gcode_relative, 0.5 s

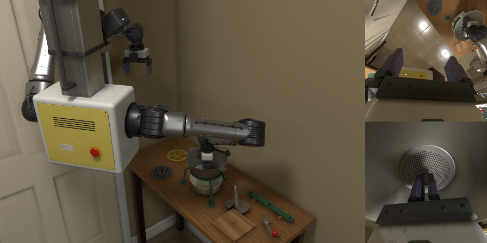R 389 -363 130, 0 1 -100, -97 -22 -1, 11. L 378 -43 604, 0 0 -100, 0 -100 0, 94. Base. Camera -912 -600 1069, 86 23 -46, 26 -97 -1

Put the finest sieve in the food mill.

T1 G91 G1 X0.0 Y0.0 Z0.0 A0.0 B0.0 C0.0 S25.9
